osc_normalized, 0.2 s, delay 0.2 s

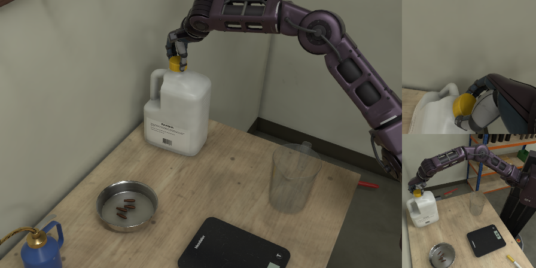R 431 -650 267, 1 0 -100, 22 -98 0, 40, tips 14 13 104, 18 65 105, 3 65 105, -11 59 102, -24 66 92. Camera 730 388 934, -26 -72 -64, -95 30 6

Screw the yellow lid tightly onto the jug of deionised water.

[0.001, -0.006, -0.001, 0.001, -0.011, -0.352, 0.39, 0.000, 0.000, 0.000, 0.000, 0.000, 0.000, 0.000, 0.000, 0.000, 0.000, 0.000, 0.000, 0.006, -0.009, 0.000]
